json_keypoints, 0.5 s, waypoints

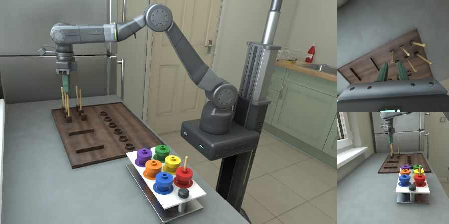R 675 -273 168, 0 0 -100, -36 -93 0, 26. Base. Camera 836 800 523, -49 -78 -39, -86 50 9
{"arm": {"points": [675.0, -272.4, 288.4, 683.2, -251.4, 168.3, 666.8, -294.2, 168.4]}, "base": [0.0, 0.0, 0.000]}

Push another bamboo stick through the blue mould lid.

{"arm": {"points": [674.8, -271.6, 234.1, 683.1, -250.7, 114.0, 666.7, -293.4, 114.2]}, "base": [0.1, -0.1, 0.000]}
